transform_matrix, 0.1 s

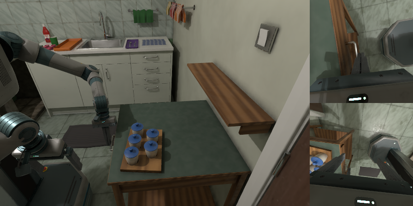R 439 -294 905, 0 26 -97, -100 0 0, 128. L 528 26 689, 5 -26 -96, -100 -1 -5, 1. Base. Camera 768 -708 1437, 5 84 -54, 100 -7 -2
right matrix: 0.000 -1.000 -0.004 0.439 -0.965 -0.001 0.261 -0.294 -0.261 0.004 -0.965 0.905; gripper: 0.128
left matrix: -0.006 -0.999 0.049 0.528 -0.966 -0.006 -0.258 0.026 0.258 -0.049 -0.965 0.689; gripper: 0.001
base: 0.000 0.000 0.000

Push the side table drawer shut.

right matrix: 0.000 -1.000 -0.004 0.438 -0.965 -0.001 0.261 -0.294 -0.261 0.003 -0.965 0.906
left matrix: -0.003 -0.998 0.057 0.535 -0.964 -0.012 -0.264 0.026 0.264 -0.056 -0.963 0.690; gripper: 0.006
